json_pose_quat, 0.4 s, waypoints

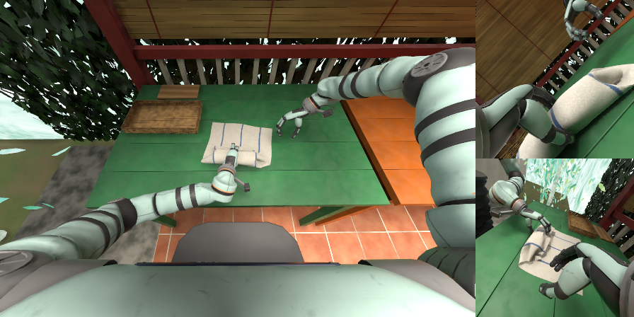R 509 -197 110, -40 8 -91, 27 96 -4, 34, tips 13 16 104, 17 62 105, 4 63 105. L 452 11 37, 55 -7 -83, -82 10 -56, 52, tips 13 -4 105, 18 -69 105, 3 -69 105. Base. Head 0 55. Camera 103 -1 607, 51 0 -86, 0 -100 0
{"right": {"position": [0.509, -0.197, 0.110], "rotation": [0.210, -0.139, -0.968, -0.010], "gripper": 0.034, "thumb": [0.013, 0.016, 0.104], "index": [0.017, 0.062, 0.105], "middle": [0.004, 0.063, 0.105]}, "left": {"position": [0.452, 0.011, 0.037], "rotation": [0.192, -0.633, 0.717, -0.220], "gripper": 0.052, "thumb": [0.013, -0.004, 0.105], "index": [0.018, -0.069, 0.105], "middle": [0.003, -0.069, 0.105]}, "base": [0.000, 0.000, 0.000], "head": [0.000, 0.959]}

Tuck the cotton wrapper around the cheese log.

{"right": {"position": [0.510, -0.198, 0.109], "rotation": [0.217, -0.142, -0.966, -0.009], "thumb": [0.013, 0.015, 0.104], "index": [0.018, 0.063, 0.105]}, "left": {"position": [0.440, 0.013, 0.035], "rotation": [0.187, -0.629, 0.723, -0.215], "gripper": 0.037, "thumb": [0.014, -0.019, 0.104], "index": [0.018, -0.061, 0.105], "middle": [0.003, -0.064, 0.104]}, "base": [0.000, -0.001, 0.000], "head": [-0.001, 0.959]}
